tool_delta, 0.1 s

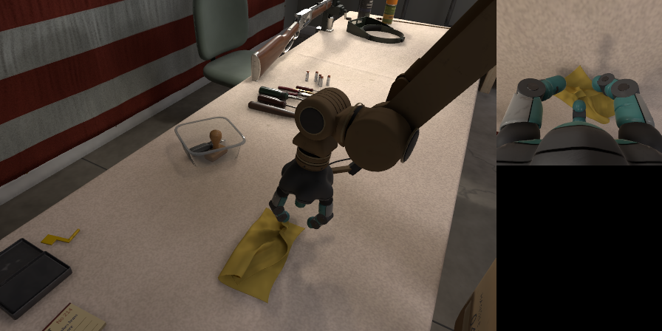R 118 501 531, -6 100 0, -20 -1 -98, 43, tips 0 -32 120, 27 16 120, -27 16 120. Camera 1297, 2 60 80, 100 -3 0

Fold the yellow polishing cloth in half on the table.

R503497497501506501501t500500500i501500500m499500500
